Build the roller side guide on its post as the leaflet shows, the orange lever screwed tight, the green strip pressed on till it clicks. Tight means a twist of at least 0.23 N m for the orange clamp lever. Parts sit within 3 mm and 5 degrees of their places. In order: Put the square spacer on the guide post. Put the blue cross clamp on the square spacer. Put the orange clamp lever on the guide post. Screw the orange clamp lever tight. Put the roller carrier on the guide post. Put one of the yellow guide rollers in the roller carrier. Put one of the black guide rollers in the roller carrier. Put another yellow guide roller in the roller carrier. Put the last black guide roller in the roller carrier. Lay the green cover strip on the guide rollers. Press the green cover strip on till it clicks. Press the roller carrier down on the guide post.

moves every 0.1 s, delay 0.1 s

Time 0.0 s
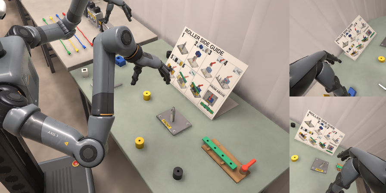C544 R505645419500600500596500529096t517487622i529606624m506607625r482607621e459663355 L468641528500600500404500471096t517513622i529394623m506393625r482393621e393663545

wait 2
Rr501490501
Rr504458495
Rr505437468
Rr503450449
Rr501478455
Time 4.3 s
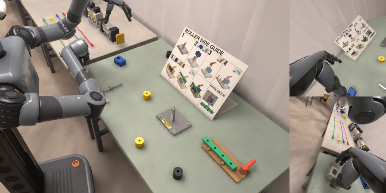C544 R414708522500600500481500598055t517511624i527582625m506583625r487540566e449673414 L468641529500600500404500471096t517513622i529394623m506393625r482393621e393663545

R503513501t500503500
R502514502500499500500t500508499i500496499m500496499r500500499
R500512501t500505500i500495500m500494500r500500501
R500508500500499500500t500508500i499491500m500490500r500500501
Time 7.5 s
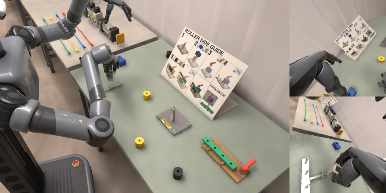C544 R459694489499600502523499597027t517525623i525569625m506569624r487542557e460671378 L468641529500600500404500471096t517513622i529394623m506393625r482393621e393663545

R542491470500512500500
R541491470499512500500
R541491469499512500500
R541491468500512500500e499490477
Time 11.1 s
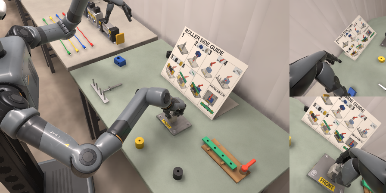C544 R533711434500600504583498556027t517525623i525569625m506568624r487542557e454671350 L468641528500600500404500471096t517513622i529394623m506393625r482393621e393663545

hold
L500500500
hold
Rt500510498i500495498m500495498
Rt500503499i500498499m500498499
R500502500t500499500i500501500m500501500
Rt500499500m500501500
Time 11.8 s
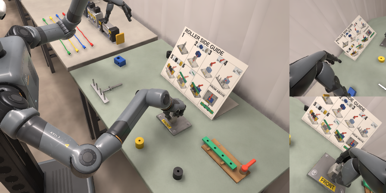C544 R533712434500600504583498556028t517525623i526569624m506569624r487542557e454672350 L468641528500600500404500471096t517513622i529394623m506393625r482393621e393663545

Rt500498500i500502500m500502500
R499495500t500498500i500503500m500503500
R499486500t500494500i501506500m500506500r500499502
R500470501t500489500i501511500m500511500r500499505
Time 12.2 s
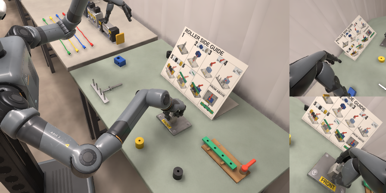C544 R533712434500600504583498556033t517522623i526571625m506571624r487542557e454671350 L468641528500600500404500471096t517513622i529394623m506393625r482393621e393663545

R500457503i501510500m500510500r500499505e508481499
R496453507r500499506e508479501
R490458512500501500500t500497500r500499505
R479477524
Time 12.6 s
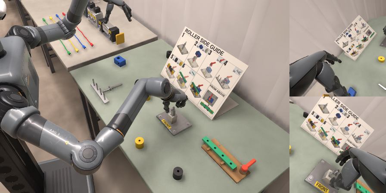C544 R532696436500600504583498556054t516512623i527582625m506582624r487541563e457665350 L468640528500600500404500471096t517513622i529394623m506393625r482393621e393663545

R471496535499501500500r500500502
R468506540499502500500
R468508541t500498500i500502500m500502500
R467508541500501500500
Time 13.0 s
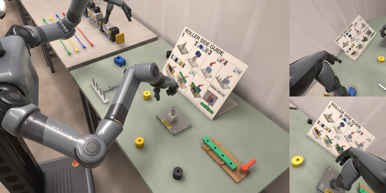C544 R521691449500600503584498554056t516510623i527583625m506583624r487540566e459665356 L468641528500600500404500471096t517513622i529394623m506393625r482393621e393663545

R467507541499502500500
R466507541e504504529
R466508541499501500500e503504530
R467508540500501500500e501505532
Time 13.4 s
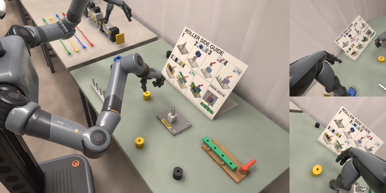C544 R507694467500600502585498552059t516509623i527585625m506585624r487540566e460669368 L468641528500600500404500471096t517513622i529394623m506393625r482393621e393663545

R467507540500502500500e500505534
R467506540e498503536
R467506540499501500500t500498500i500502500m500502500e496502537
R468507541499502500500e494500539
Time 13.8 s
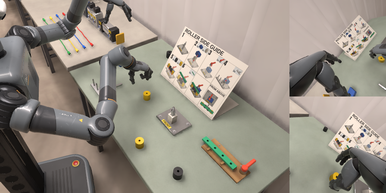C544 R493698484500600502586499550059t516509623i527585625m506585624r487540566e460671383 L468641528500600500404500471096t517513622i529394623m506393625r482393621e393663545

R468507542m500502500
R467507542500501500500
R467508541500502500500
R467507541
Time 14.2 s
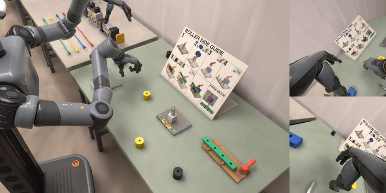C544 R479701502500600500588500548063t516507623i527586625m506587624r487540566e456671400 L468641528500600500404500471096t517513622i529394623m506393625r482393621e393663545

R470506537500501500500
R481503522
R494501507
hold
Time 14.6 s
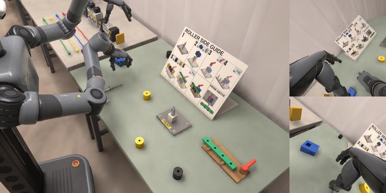C544 R467703517500600499589500547063t516507623i527586625m506587624r487540566e450669415 L467641529500600500404500471096t517513622i529394623m506393625r482393621e393663545

hold
hold
hold
B503500505
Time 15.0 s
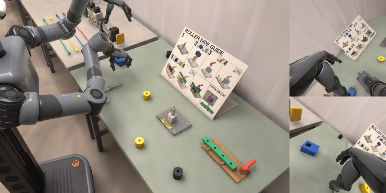C544 R467703517500600500589500547063t516507623i527586625m506587624r487540566e450670415 L468641528500600500404500471096t517513622i529394623m506393625r482393621e393663545

B512500518
R500500501 B524501537
R501502503e501496501 L502502503 B534502553
B540502560
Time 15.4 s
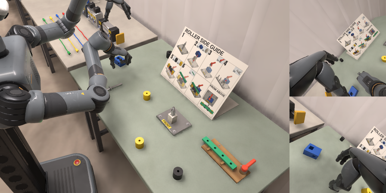C544 R466703524500600501586499551063t516507623i527586625m506587624r487540566e455670421 L466640534500600500406500466096t517513622i529394623m506393625r482393621e392663548

L500501504 B540502558
B535502552
B526501539
L498498497 B514500520
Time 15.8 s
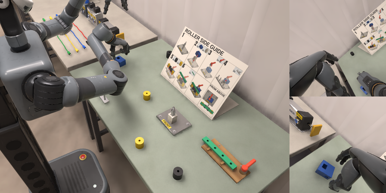C544 R463704549500600500576500565063t516507623i527586625m506587624r487540566e469669445 L461641560500600499413500450096t517513622i529394623m506393625r482393621e384663559

hold
R500498497 L500498496
hold
hold
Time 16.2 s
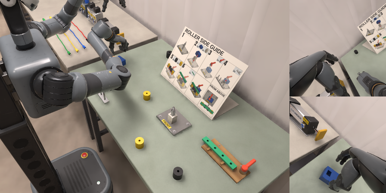C544 R461703553500600500573500568063t516507623i527586625m506587624r487540566e472669450 L459640564500600500415500447096t517513622i529394623m506393625r482393621e383663561

hold
hold
hold
R500501499
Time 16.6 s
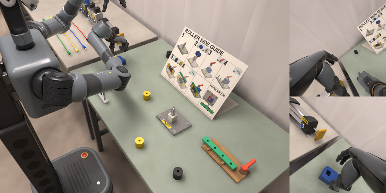C544 R462703553500600500573500568063t516507623i527586625m506587624r487540566e472669450 L460641564500600500415500447096t517513622i529394623m506393625r482393621e383663561

R500512500
R500521501
R500516501500501500500
hold
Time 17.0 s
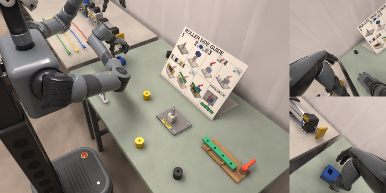C544 R462708553500600500573500568063t516507623i527586625m506587624r487540566e471670449 L460640564500600500415500447096t517513622i529394623m506393625r482393621e383663561

hold
hold
R500506499
R499512499t501501500i500499500m500498500
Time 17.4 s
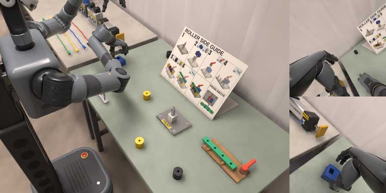C544 R462709553500600500574500567063t516507623i527586625m506587624r487540566e471671449 L460640564500600500415500447096t517513622i529394623m506393625r482393621e383663561

R499515499
R499513499500501500500t500504500i500497500m500498500
R500510499t500509500i499492500m500493500
R500506500t500513500i499488500m500488500
